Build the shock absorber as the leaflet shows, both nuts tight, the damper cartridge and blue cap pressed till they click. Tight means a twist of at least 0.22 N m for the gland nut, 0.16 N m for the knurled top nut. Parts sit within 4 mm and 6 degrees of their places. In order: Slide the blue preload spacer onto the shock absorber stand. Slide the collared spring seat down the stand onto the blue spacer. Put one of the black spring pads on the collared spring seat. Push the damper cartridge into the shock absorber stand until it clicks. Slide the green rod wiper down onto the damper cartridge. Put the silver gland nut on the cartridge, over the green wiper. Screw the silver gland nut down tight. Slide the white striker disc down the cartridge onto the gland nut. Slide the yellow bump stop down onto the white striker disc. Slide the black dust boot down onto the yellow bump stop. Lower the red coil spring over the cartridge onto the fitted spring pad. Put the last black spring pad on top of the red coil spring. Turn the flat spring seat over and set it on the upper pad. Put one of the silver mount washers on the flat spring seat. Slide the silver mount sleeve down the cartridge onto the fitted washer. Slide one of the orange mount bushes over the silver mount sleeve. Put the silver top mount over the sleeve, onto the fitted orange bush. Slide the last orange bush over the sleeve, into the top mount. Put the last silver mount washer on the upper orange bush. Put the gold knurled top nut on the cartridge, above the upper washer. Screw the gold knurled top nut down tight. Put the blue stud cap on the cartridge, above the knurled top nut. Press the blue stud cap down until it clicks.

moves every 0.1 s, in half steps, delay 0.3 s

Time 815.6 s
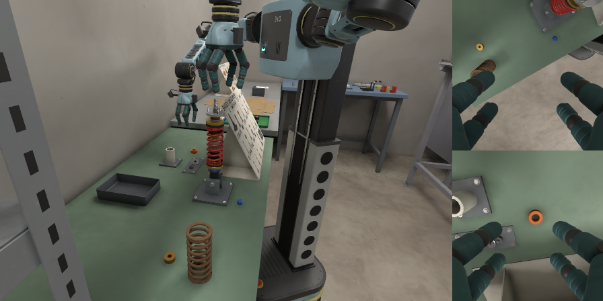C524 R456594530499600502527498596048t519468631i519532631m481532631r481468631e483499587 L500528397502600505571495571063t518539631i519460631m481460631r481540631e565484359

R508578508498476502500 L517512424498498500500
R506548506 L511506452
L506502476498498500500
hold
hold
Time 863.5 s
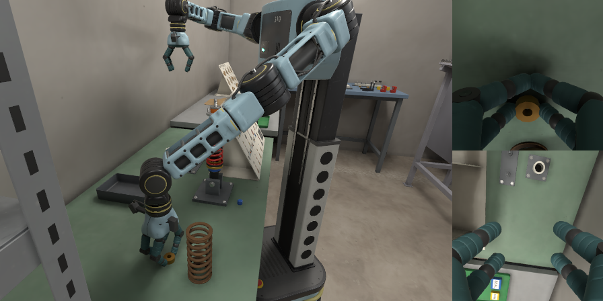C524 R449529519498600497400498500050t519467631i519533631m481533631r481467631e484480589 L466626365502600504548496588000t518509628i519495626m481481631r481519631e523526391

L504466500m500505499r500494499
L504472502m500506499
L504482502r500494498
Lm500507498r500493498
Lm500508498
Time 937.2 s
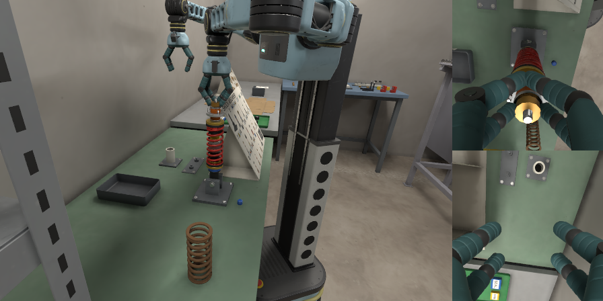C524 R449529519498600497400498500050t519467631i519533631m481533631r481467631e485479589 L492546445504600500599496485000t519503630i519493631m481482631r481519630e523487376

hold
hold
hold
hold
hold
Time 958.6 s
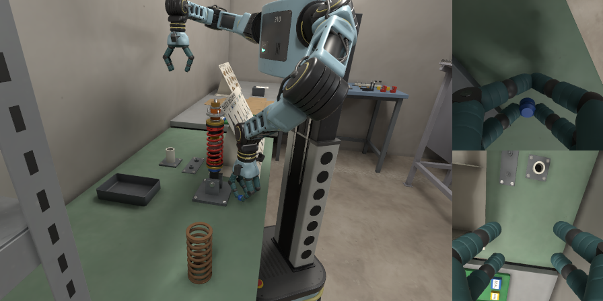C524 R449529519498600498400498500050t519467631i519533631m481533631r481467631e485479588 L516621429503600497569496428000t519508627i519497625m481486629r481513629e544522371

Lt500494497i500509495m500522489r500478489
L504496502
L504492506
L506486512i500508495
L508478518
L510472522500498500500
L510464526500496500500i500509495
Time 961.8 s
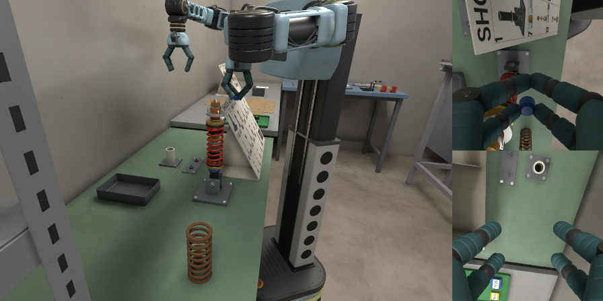C524 R449529519498600497400498500050t519467631i519533631m481533631r481467631e485479589 L507543460504600499598496481000t519508627i519497625m481486629r481513629e514497386

L457484455500486502500
L461492454500486502500
L465498456500488500500
L470502462500490500500
L476506466500490500500
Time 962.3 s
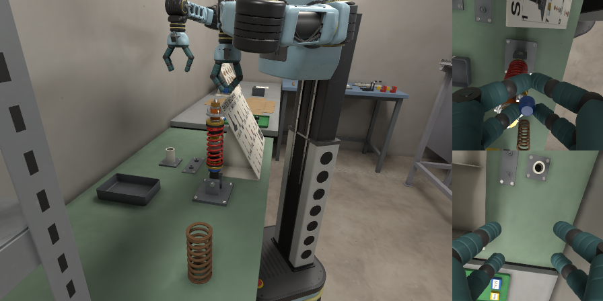C524 R449529519498600497400498500050t519467631i519533631m481533631r481467631e485479589 L499538454504600500599496489000t519508627i519497625m481486629r481513629e517494382

L482506474
L488504478500494502500
L492502486
hold
hold
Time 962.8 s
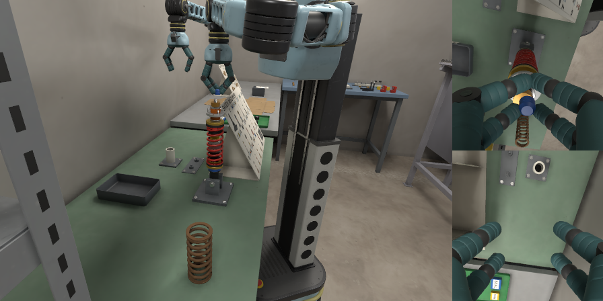C524 R449529519498600497400498500050t519467631i519533631m481533631r481467631e485479589 L493538447504600501600496496000t519508627i519497625m481486629r481513629e521495378

hold
hold
L504502496
L506506492
L506508492
L504508494
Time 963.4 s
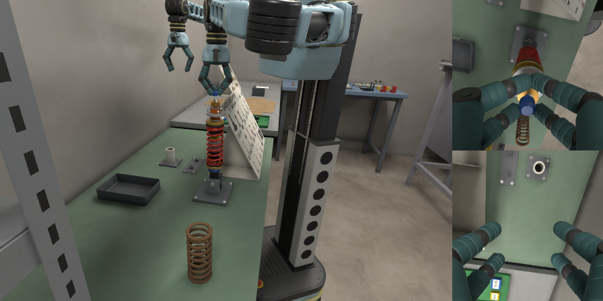C524 R449529519498600497400498500050t519467631i519533631m481533631r481467631e485479589 L491539445504600501600496498000t519508627i519497625m481486629r481513629e522495377

hold
L502506498
L502506500
L502506500
L504506500
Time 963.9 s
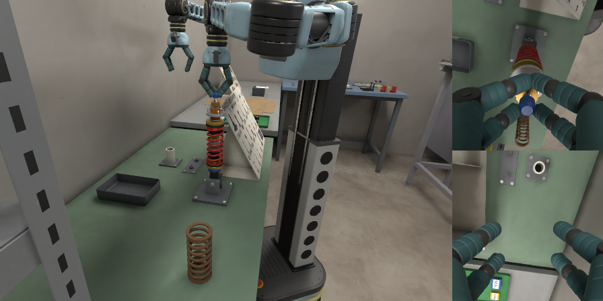C524 R449529519498600497400498500050t519467631i519533631m481533631r481467631e485479589 L492540444504600501600496498000t519508627i519497625m481486629r481513629e523496376

L504506498
hold
hold
L502502500
hold
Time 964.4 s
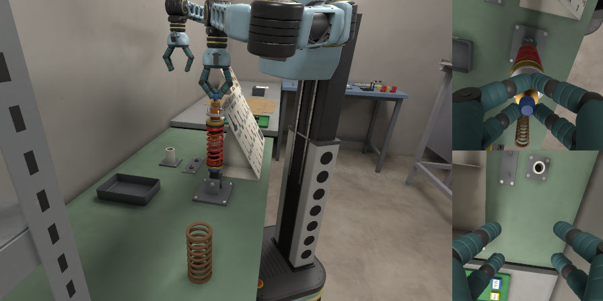C524 R449529519498600497400498500050t519467631i519533631m481533631r481467631e485479589 L492541444504600501600496498000t519508627i519497625m481486629r481513629e523496376

hold
L502502500
L502504500
L502508500
L504508500
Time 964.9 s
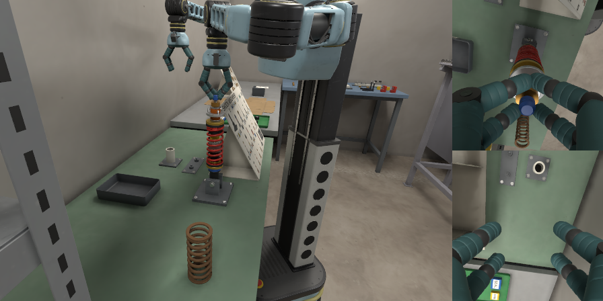C524 R449529519498600498400498500050t519467631i519533631m481533631r481467631e485479589 L492541444504600501600496498000t519508627i519497625m481486629r481513629e523496376

L504508500
L504508502
L502508502
L502510502
L502510502
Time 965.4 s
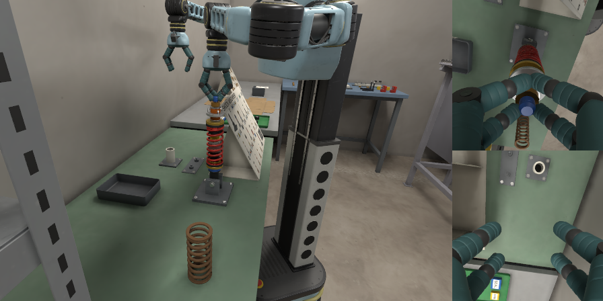C524 R449529518498600498400498500050t519467631i519533631m481533631r481467631e485479589 L492543444504600501600496498000t519508627i519497625m481486629r481513629e523497376

L502510502
L502510502
hold
hold
hold
L502504502
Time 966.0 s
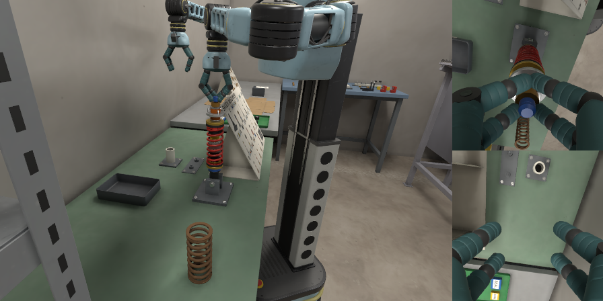C524 R450529518498600498400498500050t519467631i519533631m481533631r481467631e485479589 L492543444503600500600497498000t519508627i519497625m481487629r481513629e523497376

L502500502
L502496502
L502494502
hold
L502496502500500500500
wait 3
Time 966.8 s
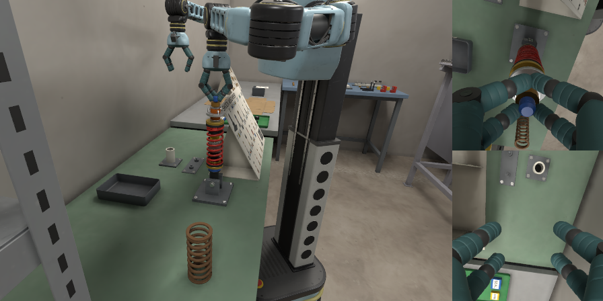C524 R449529518498600498400498500050t519467631i519533631m481533631r481467631e485479589 L492543444504600500600496498000t519508627i519497625m481487629r481513629e523497376

L502494502
L502492502
hold
hold
hold
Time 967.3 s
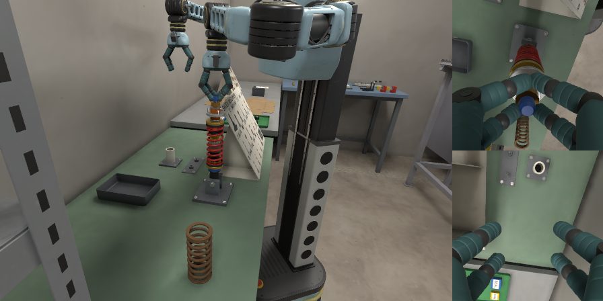C524 R449529518498600498400498500050t519467631i519533631m481533631r481467631e485479589 L492542444504600500600496498000t519508627i519497625m481487629r481513629e523497376

hold
L502500502
L502502502
L502506502m500520490
L502506502i500508496r500479490
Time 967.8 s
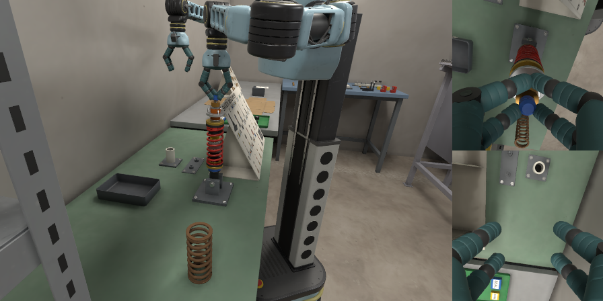C524 R449529518498600498400498500050t519467631i519533631m481533631r481467631e485479589 L492542444504600500600496498000t519508627i519497625m481487629r481513629e523496376

L502506500t500499500i500502499m500513494r500486494
Lt500508503i500489504m500499500r500500499
Lt500515504i500480506m500490502r500510502
Lt500514503i500481505m500489502r500511502
Lm500490502r500511502
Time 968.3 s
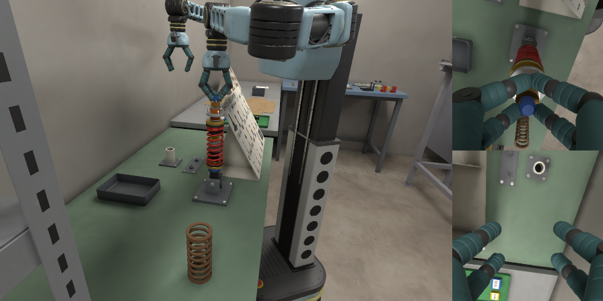C524 R449529518498600498400498500050t519467631i519533631m481533631r481467631e485479589 L492543444504600500600496498000t519509627i519497625m481487629r481513629e523497376

Lm500495501r500505501
Lm500499500r500501500
hold
hold
L504496504
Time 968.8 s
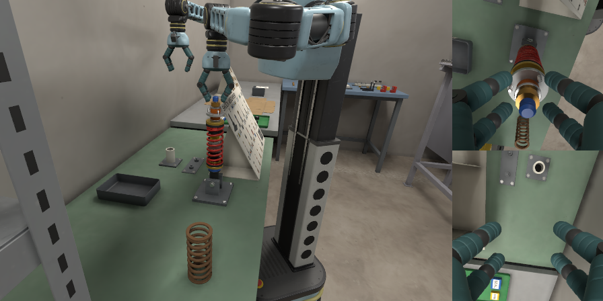C524 R449529519498600497400498500050t519467631i519533631m481533631r481467631e485479589 L491543444504600500600496498032t519524631i519477631m481476631r481525631e523497376

L504496506
hold
hold
hold
L502498500t500495500i500505500m500505500r500494500
Lt500498500i500503500m500503500r500496500
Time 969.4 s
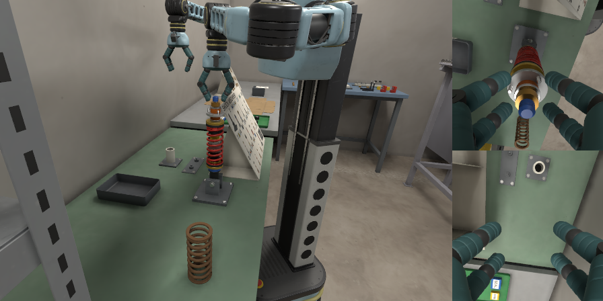C524 R449529519498600497400498500050t519467631i519533631m481533631r481467631e485479589 L492543445504600500600496498032t519524631i519476631m481476631r481524631e522497377

Lt500490497i500515495m500515495r500485495
Lt500496500i500504500m500504500r500495500
Lt500497501i500502501m500502501r500497501
Lt500499502i500500503m500496502r500504502
Lt500498499i500503499m500503499r500497499
Lt500488495i500518492m500519492r500481492
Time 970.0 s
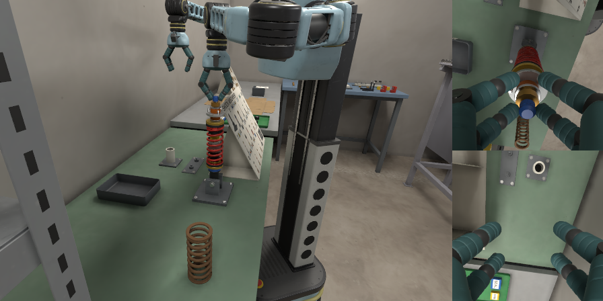C524 R449529519498600497400498500050t519467631i519533631m481533631r481467631e485479589 L492542445504600500600496498015t519516629i519486629m481484629r481516629e522497377

Lt500481491i500528485m500530485r500469485
Lm500528486r500471485
Lt500491496i500513493m500525488r500475487
Lt500494497i500510495m500521490r500479489
L502498500t500495499i500507497m500519492r500481492
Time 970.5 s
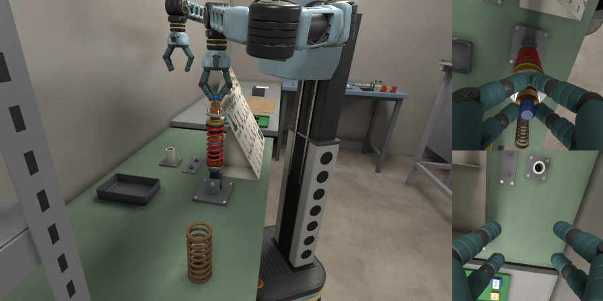C524 R449529519498600497400498500050t519467631i519533631m481533631r481467631e485479589 L492542445504600500600496498000t519507627i519497626m481486630r481513630e522497377

L504496500t500497499i500505498m500517493r500484493
L504492500t500497499i500504498m500515494r500485494
L502490500t500506503i500490504m500501501r500501501
L502486498
L502486498m500502501
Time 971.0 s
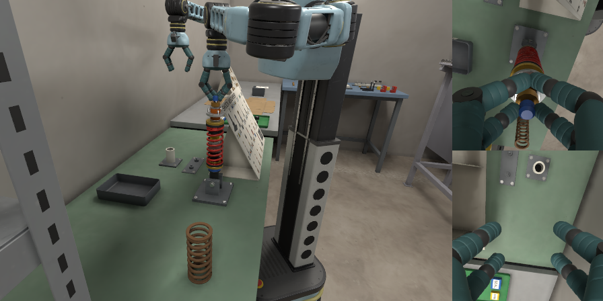C524 R449529519498600497400498500050t519467631i519533631m481533631r481467631e485479589 L492542445504600500600496498000t519508628i519496627m481485630r481514630e522497377

L502486498i500496502
L502490500r500498500
Lm500503500
Lm500503499r500497499
hold
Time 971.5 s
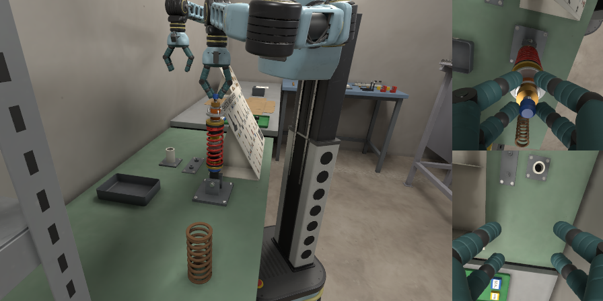C524 R449529519498600497400498500050t519467631i519533631m481533631r481467631e485479589 L491540445504600500600496498011t519514631i519487631m481484632r481516632e522496377

L504498498m500503499r500496499
Lm500504499r500496499
hold
L502502500m500504498r500496498
L502506500r500495498
L502510500m500504498
L502512500t500499500i500501500r500496499
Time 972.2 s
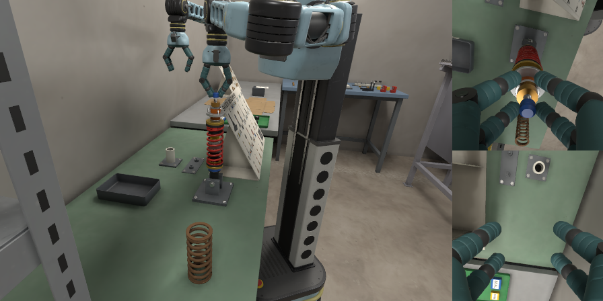C524 R449529519498600497400498500050t519467631i519533631m481533631r481467631e485479589 L492539445504600500600496498012t519514631i519486631m481485632r481516632e522495377

L502512500t500496499i500506498m500508498r500493498
L504510500t500493497i500512495m500513495r500487495
L504508500t500491496i500514494m500517493r500483493
L504508500t500502502i500496502m500502500r500497500
L502508500t500505502i500493503m500503500r500497500
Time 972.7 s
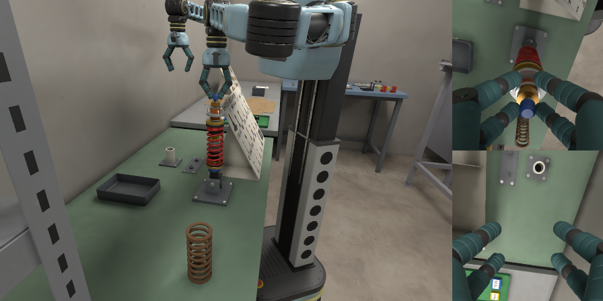C524 R449529519498600497400498500050t519467631i519533631m481533631r481467631e485479589 L491541445504600500600496498006t519511630i519489630m481485631r481515631e522496377

L502508500t500504502
L502508500m500505499r500495499
L502508500
Lm500505498r500494498
L502506498m500506498
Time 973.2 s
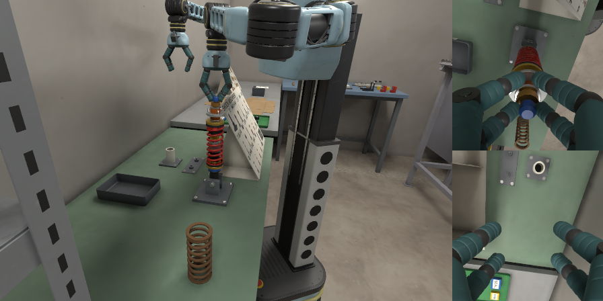C524 R449529519498600498400498500050t519467631i519533631m481533631r481467631e485479589 L491543445504600500600496498007t519512631i519489631m481485632r481515632e522497377

Lr500493498
Lm500507498
Lr500492498
Lm500508498
hold
